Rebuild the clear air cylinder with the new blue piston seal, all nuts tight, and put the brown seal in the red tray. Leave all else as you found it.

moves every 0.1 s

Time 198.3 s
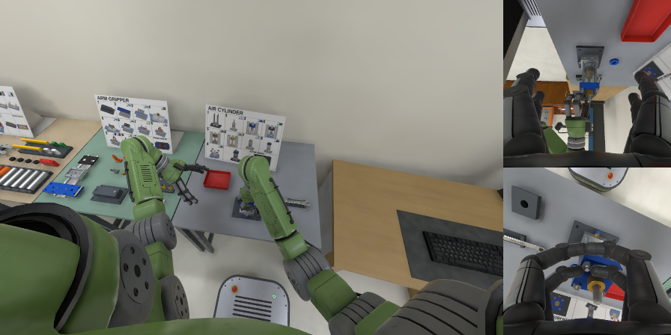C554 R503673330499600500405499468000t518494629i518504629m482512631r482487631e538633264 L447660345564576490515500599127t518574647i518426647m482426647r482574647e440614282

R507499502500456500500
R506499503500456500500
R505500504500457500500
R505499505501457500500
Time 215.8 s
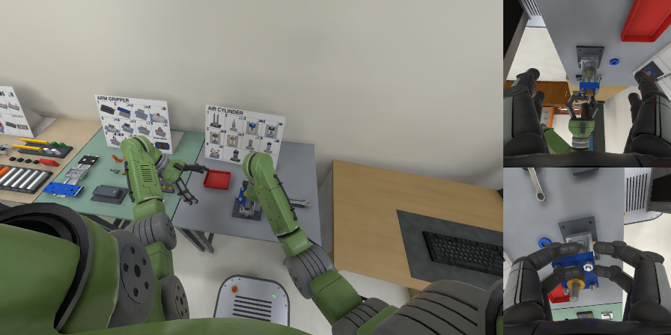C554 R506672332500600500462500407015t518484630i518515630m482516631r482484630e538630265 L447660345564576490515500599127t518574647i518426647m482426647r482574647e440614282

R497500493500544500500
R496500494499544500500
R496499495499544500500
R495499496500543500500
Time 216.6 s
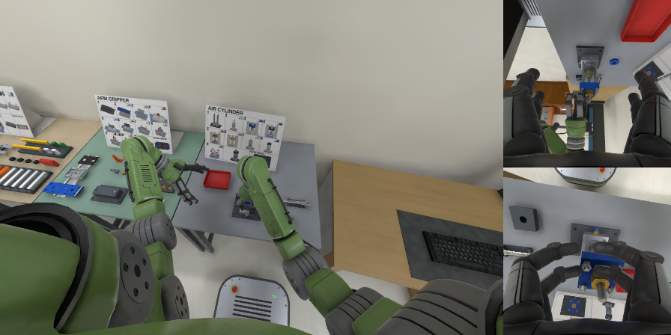C554 R501673329499600500400499506015t518484630i518515630m482516631r482484630e536634265 L447660345564576490515500599127t518574647i518426647m482426647r482574647e440614282

R500499499500510500500
hold
hold
R501499499500500500500t500503500i500497500m500497500r500503500
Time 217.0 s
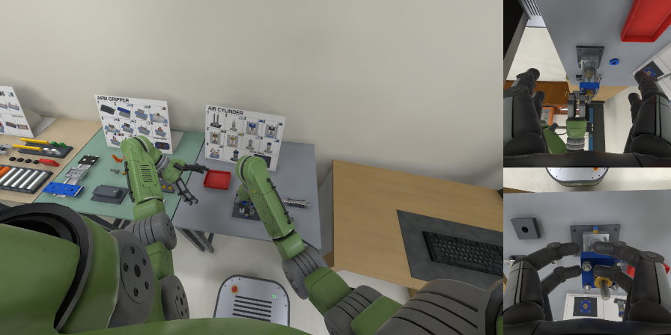C554 R501672330500600500401500515015t518485630i518515630m482516631r482484630e536634265 L447660345564576490515500599127t518574647i518426647m482426647r482574647e440614282

Rt500505500i500495500m500495500r500505500
Rt500505500m500495500
Rt500504500i500495500m500495500r500505500
Rt500503500i500495500m500499500r500500499
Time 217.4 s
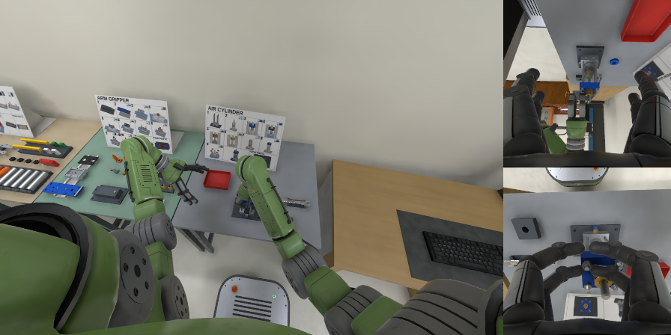C554 R501672330500600500401500515005t518490630i518511631m482512631r482487631e536634265 L447660345564576490515500599127t518574647i518426647m482426647r482574647e440614282

Rt500503500i500495500m500500499r500500499
Rt500503500i500495500
Rt500504500
Rt500499499i500499499m500499499r500501499
Rt500504496i500492494m500491495r500509495
Rt500511491i500481486m500480488r500520488
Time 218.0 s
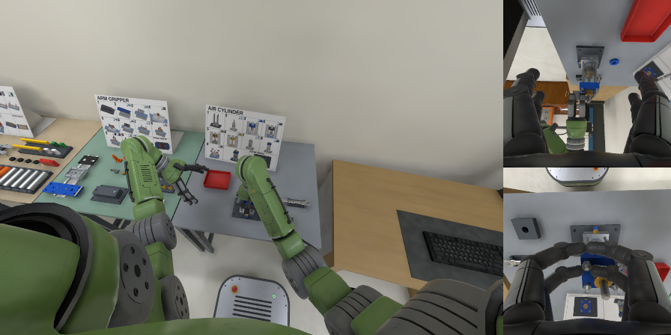C554 R501672330500600500401500515000t518492631i518506631m482512630r482486630e536634265 L447660345564576490515500599127t518574647i518426647m482426647r482574647e440614282

Rt500518486i500474477m500471478r500529478
R501499499500497500500t500519485i500473475m500470475r500531475
R503500498500483500500i500474476
R506500499500467500500t500517486m500470474
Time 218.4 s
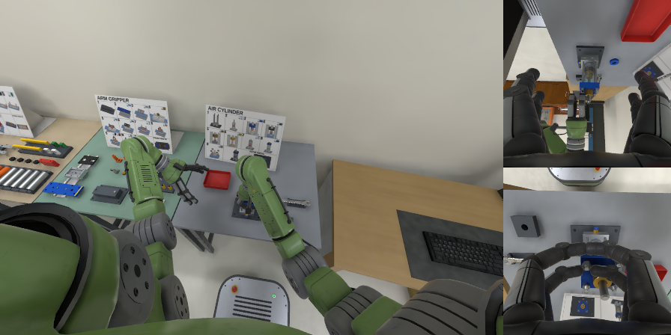C554 R501672330500600500400500506000t518495629i518504629m482512631r482486631e536634265 L447660345564576490515500599127t518574647i518426647m482426647r482574647e440614282

R508500500500458500500i500473476
R508500501500456500500
R507500502500456500500
R507499503501456500500
